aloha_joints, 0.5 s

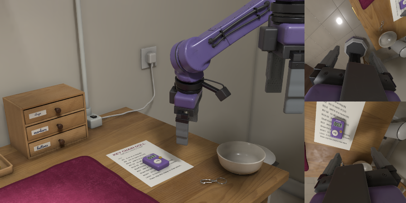R joints 127 -6 13 67 -1 -76 62, 612 -175 106, 0 -23 -97, -31 -93 22, 94. L joints 152 17 45 94 -4 -93 73, 470 90 288, 0 0 -100, 0 -100 0, 94. Torso joints 637. Camera 669 645 478, 4 -94 -34, -100 -4 -1
[2.651, 0.304, 0.779, 1.639, -0.074, -1.627, 1.269, 1.00, 2.208, -0.097, 0.231, 1.165, -0.016, -1.331, 1.088, 1.00, 0.637]

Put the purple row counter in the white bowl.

[2.651, 0.304, 0.779, 1.639, -0.073, -1.628, 1.269, 1.00, 1.940, -0.017, 0.468, 0.812, -0.295, -1.341, 1.610, 1.00, 0.637]
